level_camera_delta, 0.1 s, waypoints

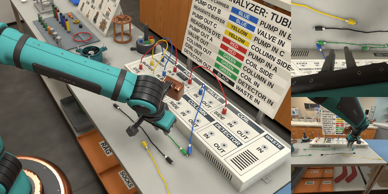R 55 670 625, 24 92 32, -80 0 60, 26. Camera 769, 0 65 76, 100 0 0

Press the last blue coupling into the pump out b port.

R499506486497497502500
